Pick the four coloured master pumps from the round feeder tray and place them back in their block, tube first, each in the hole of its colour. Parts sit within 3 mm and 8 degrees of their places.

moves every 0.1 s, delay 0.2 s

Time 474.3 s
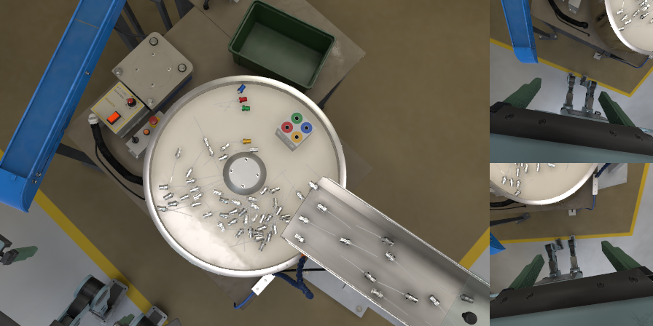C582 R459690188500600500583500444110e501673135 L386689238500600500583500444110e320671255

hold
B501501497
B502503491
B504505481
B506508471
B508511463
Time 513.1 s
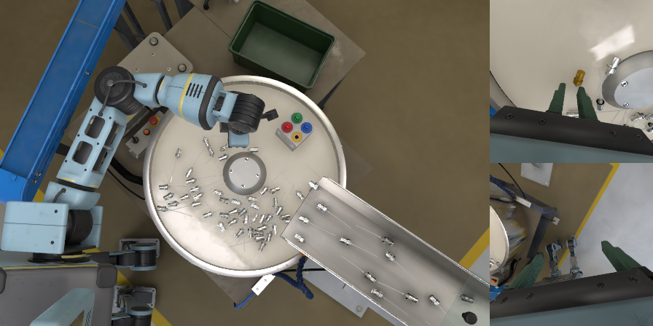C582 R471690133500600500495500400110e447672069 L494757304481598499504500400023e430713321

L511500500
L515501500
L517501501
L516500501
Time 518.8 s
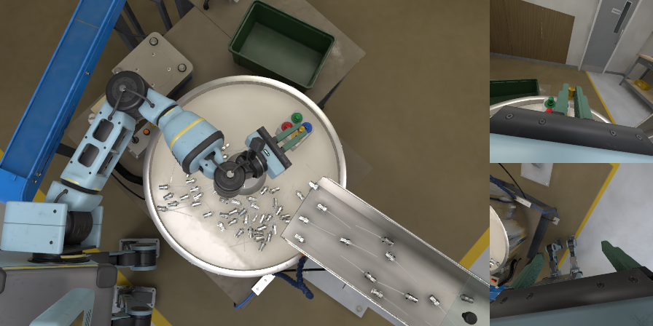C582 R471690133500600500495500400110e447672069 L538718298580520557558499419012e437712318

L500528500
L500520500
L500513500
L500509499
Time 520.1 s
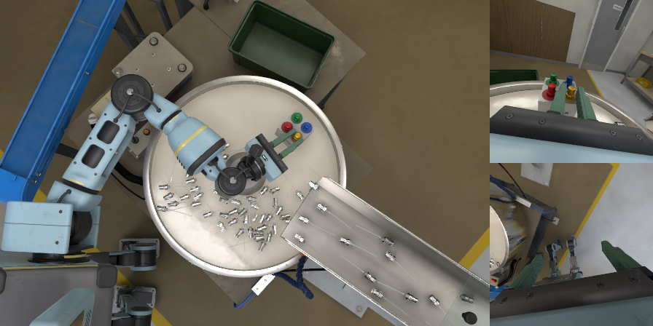C582 R471690133500600500495500400110e447672069 L538734298580520557558499419020e437716318

hold
L500492500
L499483499
L492473494
L483465488e496488502
L475464483
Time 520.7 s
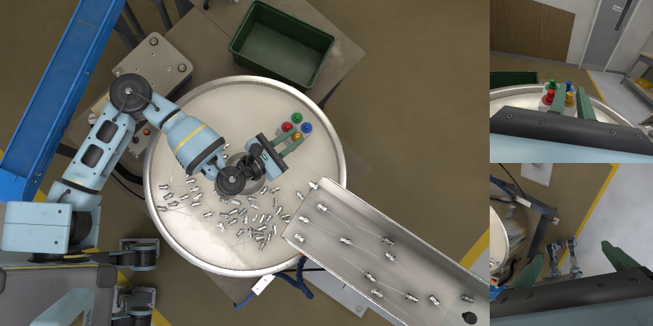C582 R471690133500600500495500400110e447672069 L537727297580519557558499419020e436715318

L472468480
L477478484
L486486490
L494494496
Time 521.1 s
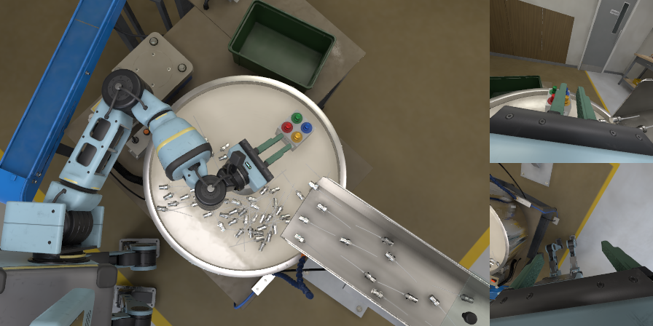C582 R471690133500600500495500400110e447672069 L526713289580519557558499419020e435710319

L499498499
L500500500
hold
hold
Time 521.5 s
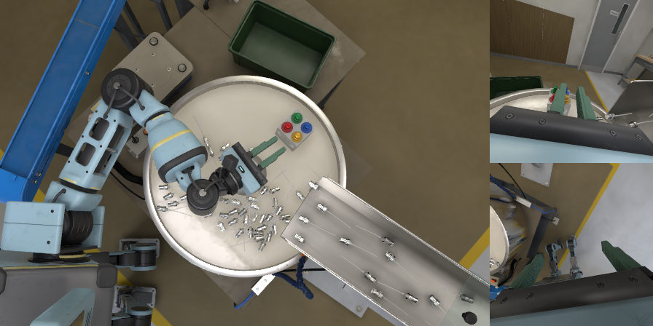C582 R471690133500600500495500400110e447672069 L524711288580519557558499419020e435710318

hold
hold
hold
hold
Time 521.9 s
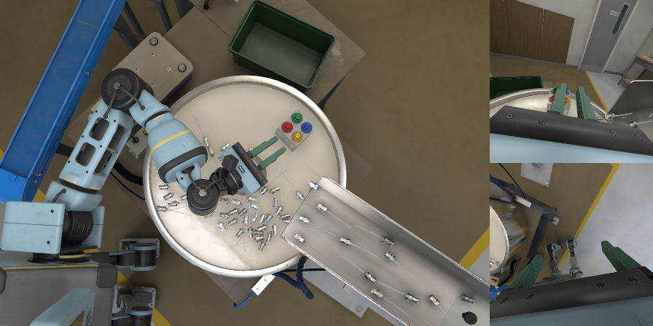C582 R471690133500600500495500400110e447672069 L524711288580519557558499419020e435710318

hold
hold
hold
hold
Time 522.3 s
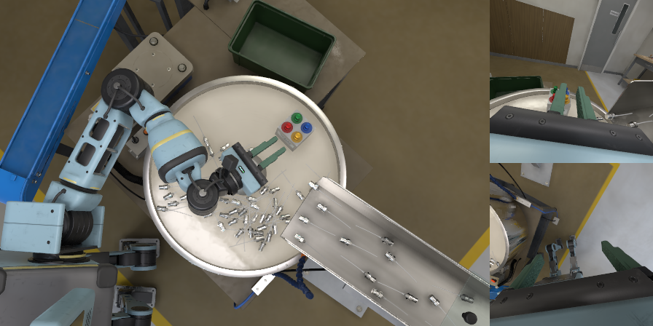C582 R471690133500600500495500400110e447672069 L524712288580519557558499419020e435710318

done
